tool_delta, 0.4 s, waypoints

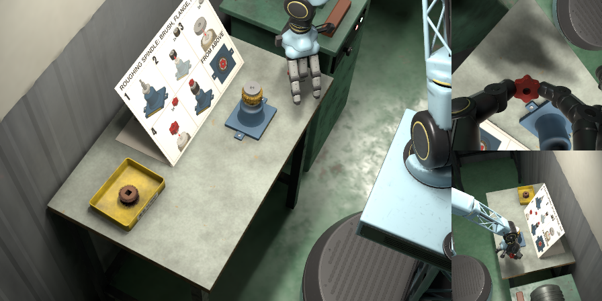R 190 1559 1259, 0 100 0, 27 0 -96, 26, tips 0 -26 175, 30 98 175, 0 24 177, -30 107 171. Camera 1656, 0 85 53, 100 0 0

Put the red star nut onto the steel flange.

R490502451499500475485t500524490i500497501m500463482r500502498
